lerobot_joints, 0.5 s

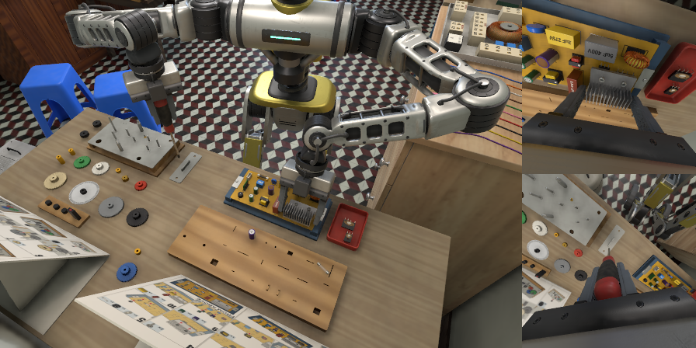R joints 93 66 -72 127 -76 106 -154, 327 -249 187, 0 0 -100, -61 79 0, 29. L joints 92 38 -106 119 65 -71 75, 427 103 36, 33 -6 -94, 21 98 1, 79. Torso joints 362. Base. Camera 838 124 673, -61 -17 -77, -24 97 -2
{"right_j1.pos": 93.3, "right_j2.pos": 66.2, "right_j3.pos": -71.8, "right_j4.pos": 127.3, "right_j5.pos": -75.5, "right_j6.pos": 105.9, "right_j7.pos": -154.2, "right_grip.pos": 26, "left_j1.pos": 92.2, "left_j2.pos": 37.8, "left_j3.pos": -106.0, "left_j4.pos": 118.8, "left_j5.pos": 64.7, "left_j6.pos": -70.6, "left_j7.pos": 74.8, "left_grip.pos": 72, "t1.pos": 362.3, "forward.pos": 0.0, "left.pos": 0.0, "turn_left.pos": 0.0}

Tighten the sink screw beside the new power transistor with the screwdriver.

{"right_j1.pos": 93.4, "right_j2.pos": 66.2, "right_j3.pos": -71.7, "right_j4.pos": 127.2, "right_j5.pos": -75.4, "right_j6.pos": 106.0, "right_j7.pos": -154.1, "right_grip.pos": 0, "left_j1.pos": 93.2, "left_j2.pos": 38.1, "left_j3.pos": -105.1, "left_j4.pos": 119.5, "left_j5.pos": 65.8, "left_j6.pos": -71.3, "left_j7.pos": 74.6, "left_grip.pos": 67, "t1.pos": 362.4, "forward.pos": 0.1, "left.pos": 0.0, "turn_left.pos": 0.0}
